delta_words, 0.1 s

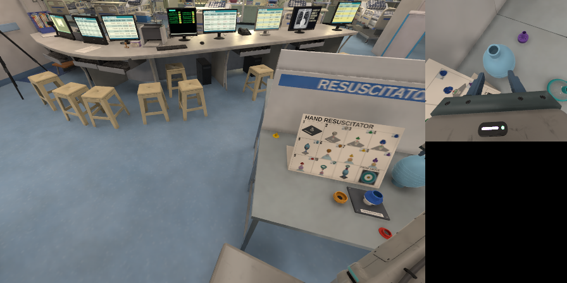R 853 506 421, 53 77 36, 39 15 -91, 52. Base. Camera 736, 0 69 72, 100 0 0

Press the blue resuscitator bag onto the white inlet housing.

R right 25 up 10 away 12 tipnear 3 ccw 8 tipright 9 B500500500
